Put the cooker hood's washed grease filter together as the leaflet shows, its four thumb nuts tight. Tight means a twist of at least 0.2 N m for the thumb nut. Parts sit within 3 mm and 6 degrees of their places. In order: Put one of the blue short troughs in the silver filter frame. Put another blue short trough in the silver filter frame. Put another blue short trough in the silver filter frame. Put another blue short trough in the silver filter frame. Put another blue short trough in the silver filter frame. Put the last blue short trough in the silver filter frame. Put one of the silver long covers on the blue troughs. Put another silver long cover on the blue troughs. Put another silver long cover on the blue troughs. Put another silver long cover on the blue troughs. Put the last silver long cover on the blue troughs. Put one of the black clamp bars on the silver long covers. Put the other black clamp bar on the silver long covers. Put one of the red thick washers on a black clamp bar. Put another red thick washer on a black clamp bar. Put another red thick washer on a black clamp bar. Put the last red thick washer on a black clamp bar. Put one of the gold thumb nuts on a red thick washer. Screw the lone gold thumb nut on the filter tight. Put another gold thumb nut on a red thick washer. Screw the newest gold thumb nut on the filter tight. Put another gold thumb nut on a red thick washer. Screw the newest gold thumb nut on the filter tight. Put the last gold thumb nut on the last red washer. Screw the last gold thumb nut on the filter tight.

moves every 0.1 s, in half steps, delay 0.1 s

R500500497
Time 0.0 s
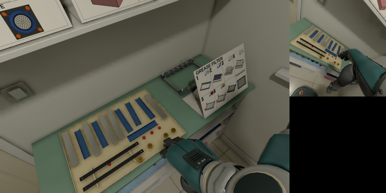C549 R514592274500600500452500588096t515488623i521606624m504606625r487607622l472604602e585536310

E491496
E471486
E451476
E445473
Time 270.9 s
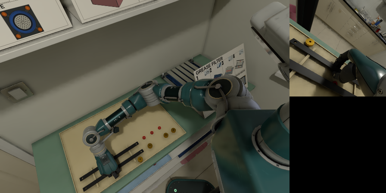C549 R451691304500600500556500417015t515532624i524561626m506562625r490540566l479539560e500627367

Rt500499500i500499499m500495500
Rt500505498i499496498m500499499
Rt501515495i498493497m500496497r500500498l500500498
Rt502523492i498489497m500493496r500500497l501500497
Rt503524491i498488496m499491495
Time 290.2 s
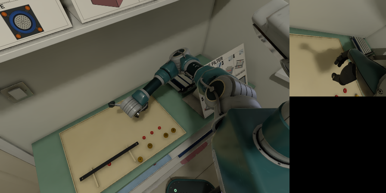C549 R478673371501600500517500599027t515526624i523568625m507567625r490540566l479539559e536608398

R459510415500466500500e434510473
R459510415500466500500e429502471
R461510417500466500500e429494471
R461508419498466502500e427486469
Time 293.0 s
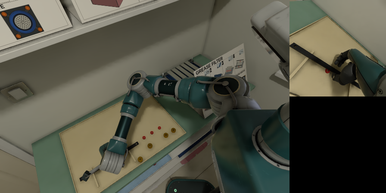C549 R444685314500600500445501583027t515526624i523568625m507567625r490540566l479539559e489612366

R502512498
R504510498
R502510498
R502510498
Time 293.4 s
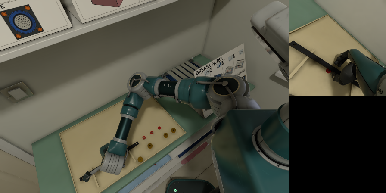C549 R444688315501600500445500583027t515526624i523568625m507567625r490540566l479539559e489613365

R502510498
R500506498
R500504498
R502504498
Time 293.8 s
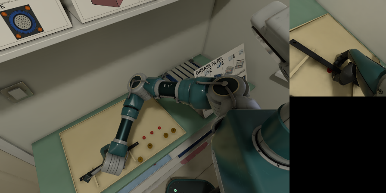C549 R444690315501600500445500583027t515526624i523568625m507567625r490540566l479539559e489614364

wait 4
R502500498
hold
hold
R502500498
hold
hold
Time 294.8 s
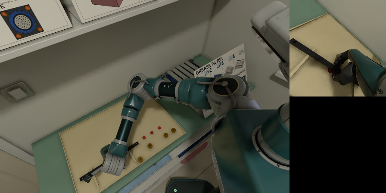C549 R444691315501600500445500583027t515526624i523568625m507567625r490540566l479539559e489614364

Rt500504500i500497500m500495500
Ri500496500
Rt500504500m500495500
Rt500504500i500496500m500495500
Ri500496500m500495500
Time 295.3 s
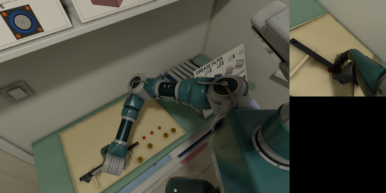C549 R444691315501600500445500583019t515529624i523564625m507563625r490540566l479539559e490614364

Rt500503500i500496500m500495500
Rt500499500i500496500m500500499
Ri500496500
Ri500496500
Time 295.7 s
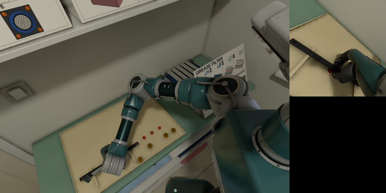C549 R444691315500600500445500583014t515531624i523560625m507559626r490540566l479539559e489614364

Rt500507498i500498499m499496499
Rt501517496i499495498m499492498r500500497l500501498
Rt502524492i498492496m499489496l500500497
Ri498490496r500500497
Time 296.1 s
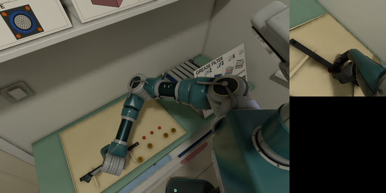C549 R444691315501600500445500583012t515531624i524559625m506559625r490540565l479539559e489614364

Rt502522492i498489496m499488495r500500497l500500498
Rr500500497l501501498
R502494498r500500497l501501498
R502482500r500500497l500501498
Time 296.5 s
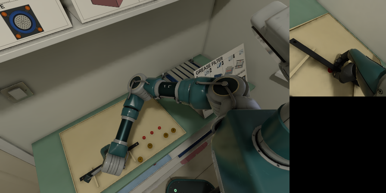C549 R444691315501600500445500583010t515533624i523558625m506558625r491540561l479539555e489614364

R502468506
R504456518r500501497l500500498
R509452532
R513456546l500501498
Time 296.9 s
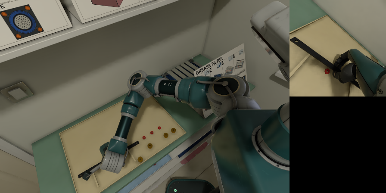C549 R444685317500600500444500583010t515532624i523558625m505558625r491540558l479540553e490611367

R515462552r499501499
R517468556
R517476558
R519486560i499490496m500489494r500502499
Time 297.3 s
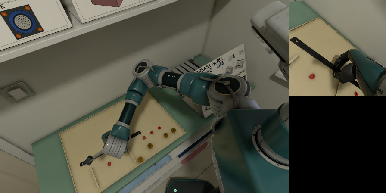C549 R447677328500600500445500583010t515533624i523558625m505558625r490541557l479541551e496605377

R519492564
R519494566500498500500
R521496566
R521498566
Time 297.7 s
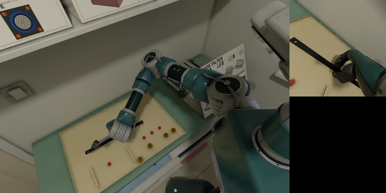C549 R451675341500600500444500583010t515532624i523558625m506558625r490543556l478541551e506600387

R521500564502500500500
R521500564
R521498564
R521496566
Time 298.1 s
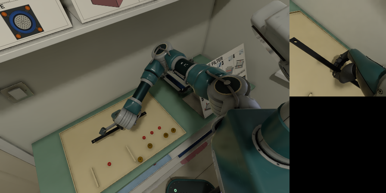C549 R455676356501600501444500583010t515532624i523558625m506558625r490543556l478541551e517597395

R521498566500498500500
R521500566
R519500566
R519498566
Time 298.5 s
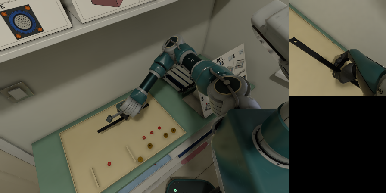C549 R459676370501600501443500582010t515532624i523558625m506558625r490543556l478541551e530592400

R519496566
R519494566
R519494566
R519496564502498500500
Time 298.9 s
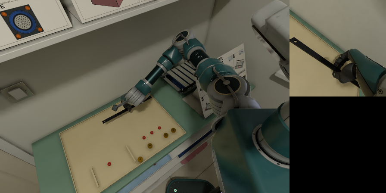C549 R463675385501600501443500582010t515532624i523558625m506558625r490543556l478541551e540588403

R519498564
R521498564
R521498566
R519496566500500500500
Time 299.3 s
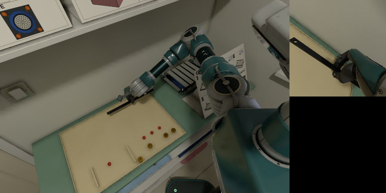C549 R467675399501600501442500582010t515532624i523558625m506558625r490543556l478541551e549585404

R519496566
R519498564
R523498562
R529496556
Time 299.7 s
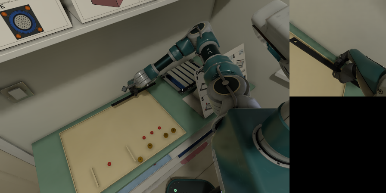C549 R471675413501600501442500582010t515532624i523558625m506558625r490543556l478541551e555582404

R537496551502498500500
R543496549
R549496545500500500500e538490497
R553498545
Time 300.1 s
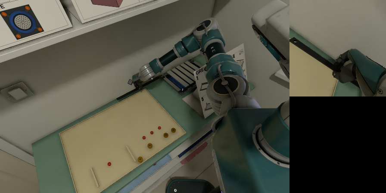C549 R478675425501600502441500581010t515532624i523558625m506558625r490543556l478541551e561579404

R553498543
R555498543
R553498543
R555498543
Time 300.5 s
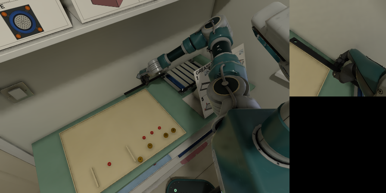C549 R489675435502600501442500581010t515532624i523558625m506558625r490543556l478541551e569576403

R557498543
R553500543e520492496
R551500545
R549498543
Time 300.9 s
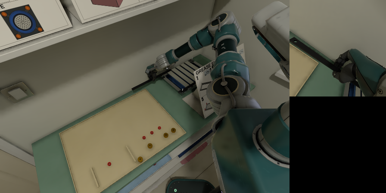C549 R501675445502600501442500581010t515532624i523558625m506558625r490543556l478541551e575573401

R551498543
R549496543
R551496543
R551496543t501522492i498491497m499488494
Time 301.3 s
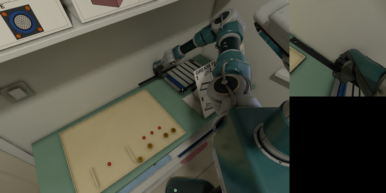C549 R511675455501600501442500581010t515532624i523558625m506558625r490543556l478541551e576570400

R545496539
R532498527
R522500516
R518500510
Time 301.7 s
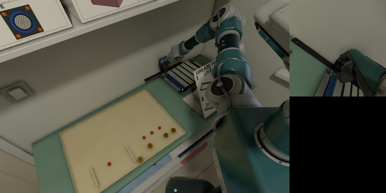C549 R520674463501600501442500581010t515532624i523558625m505557625r490543556l478541551e573566401

R518498514502500500500e452484505
R518498512e438482505
R524500516
R536500527
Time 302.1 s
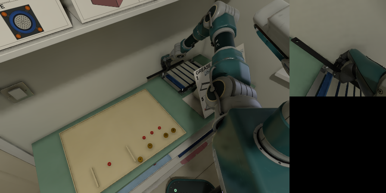C549 R524674468501600502441499581010t515532624i523558625m505557625r490543556l478541551e565563401

R549502535
R555502541
R557504545
R555508547
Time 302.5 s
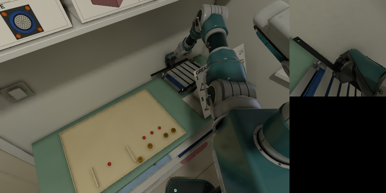C549 R533675475501600502441499581010t516532624i523558625m505556625r490543556l478541551e558565402

R553510547
R553510547t498523492m500492495
R545508543
R531504531
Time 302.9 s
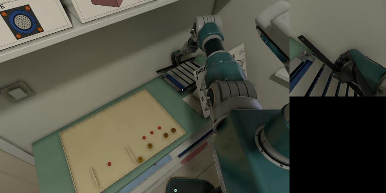C549 R545677484501600502441499581010t517531625i522558625m506554624r490543556l478541551e556575404

R514500522
R504496512498502498500
Rt501525491i499491497m499495497
hold
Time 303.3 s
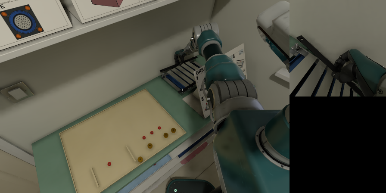C549 R550679487501600502441499581010t517530625i522557625m507553624r490543556l478541551e557582404

hold
R498492502
R500490498
R502488496
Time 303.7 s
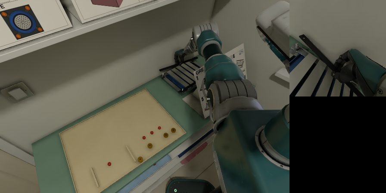C549 R550679487501600502441499581010t519530625i523557625m506553624r490543556l478541551e557582404

R504486494
Rt498524491i499490496m499493495
R500490494
hold
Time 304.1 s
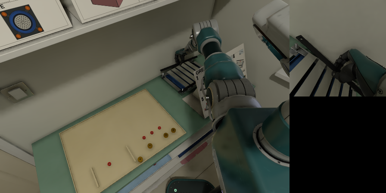C549 R551678487501600501441500581010t517531625i523558625m506555625r490543556l478541551e556579404

hold
Rt501522492m500490495
hold
hold
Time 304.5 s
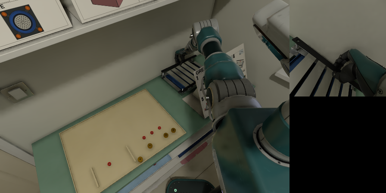C549 R551677487502600501442500581010t516531624i523557625m505556625r490543556l478541551e556578404

R506494486
R516494474
R527496458494500496500
R535498447486498492500
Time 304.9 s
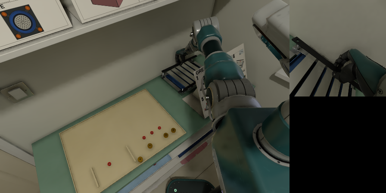C549 R552677485501600501442500581010t516531624i523557625m506556625r490543556l478541551e556576404

R537496445480498488500
R537498445476498484500t502522492m500489494
R537498447474500484500
R535502449474500484500
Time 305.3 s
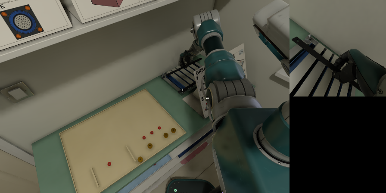C549 R560677474509599488441515580010t516531624i523557625m506556625r490543556l478541551e555570403

R535508451474498482500
R535514449474498480500
R533516449474500480500
R531516451474500480500
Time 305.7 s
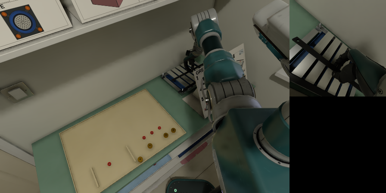C549 R568678463522593470444537574010t517531625i523557625m507556624r490543556l478541551e553569403

R525512464480500484500t502522492i498489495
R518508476488500490500
R508502486494498496500
hold
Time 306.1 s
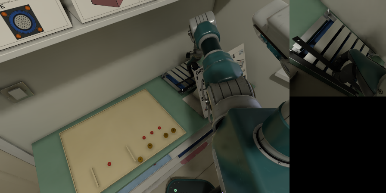C549 R574681455531584456449554568010t517531625i523557625m507556624r490543556l478541551e553572404

hold
R498498498
hold
hold
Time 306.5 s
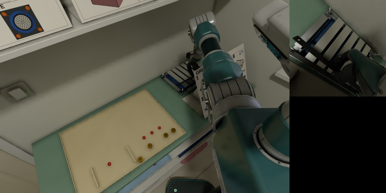C549 R574681455532584456449555567010t517531625i523557625m507556624r490543556l478541551e553572404

hold
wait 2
R498498494
hold
hold
